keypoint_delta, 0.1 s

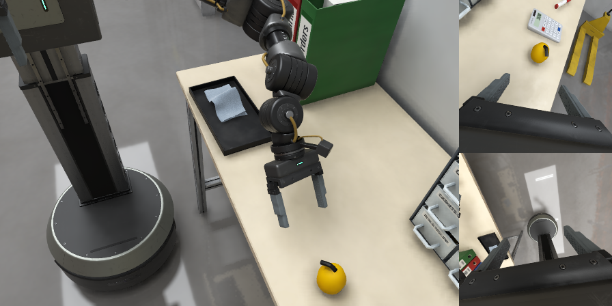R -342 288 414, 0 100 0, -94 0 -34, 110. L 155 661 423, 25 75 -61, -83 -16 -54, 100. Camera 769, 0 75 66, 100 0 0

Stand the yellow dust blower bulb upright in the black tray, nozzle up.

R500500500 L502507452517510505522480502
